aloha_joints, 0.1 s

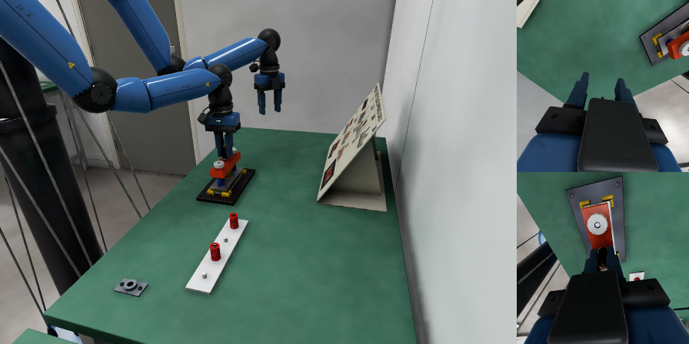R joints -52 24 69 0 -93 -34, 390 178 119, 0 0 -100, 100 -8 0, 18. L joints 24 16 93 0 -110 -76, 490 401 191, 0 0 -100, -78 -62 0, 50. Torso joints 815. Base. Camera 688 -674 512, -20 86 -46, 98 21 -3
[0.425, 0.288, 1.629, 0.001, -1.915, -1.326, 0.53, -0.905, 0.419, 1.203, -0.003, -1.622, -0.585, 0.19, 0.815, 0.000, 0.000, 0.000]

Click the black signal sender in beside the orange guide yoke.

[0.425, 0.288, 1.628, 0.001, -1.914, -1.326, 0.53, -0.905, 0.421, 1.198, -0.003, -1.618, -0.586, 0.00, 0.815, 0.000, 0.000, 0.000]
